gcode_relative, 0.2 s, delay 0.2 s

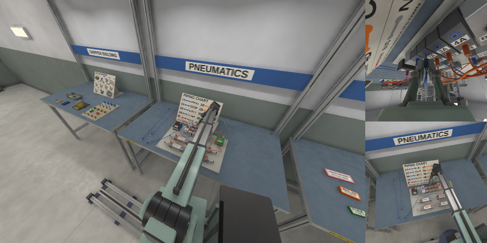R 59 -758 95, 50 29 -81, -51 86 0, 10. Base. Camera -22 88 852, 20 -74 -65, -96 -27 0

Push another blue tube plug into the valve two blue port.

G91 G1 X0.0 Y0.3 Z-1.5 A0.0 B0.0 C0.0 S0.0
